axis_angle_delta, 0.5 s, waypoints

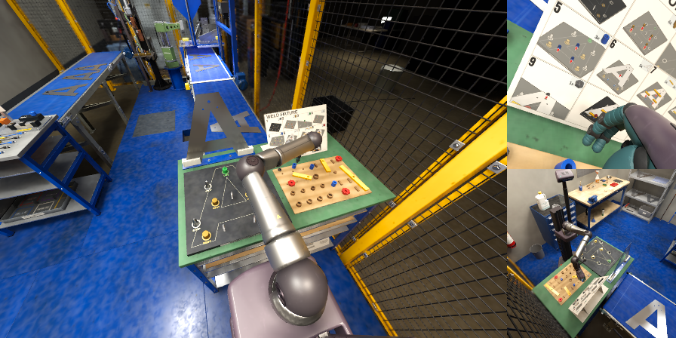R 640 -320 92, -1 1 -100, 96 -28 -1, 36, tips 15 21 125, 24 72 126, 7 72 125, -10 40 66, -21 39 60. Base. Camera 21 129 758, 66 -20 -72, -29 -96 0

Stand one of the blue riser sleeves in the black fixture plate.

position: 0.0 0.0 -5.9; rotation: -0.40 -0.87 -0.30 0.4; gripper: 3.6; thumb: 0.0 -0.1 0.0; middle: 0.0 0.0 0.1; ring: 0.0 0.0 0.0; little: 0.0 0.0 0.0
base: 0.0 0.0 0.0
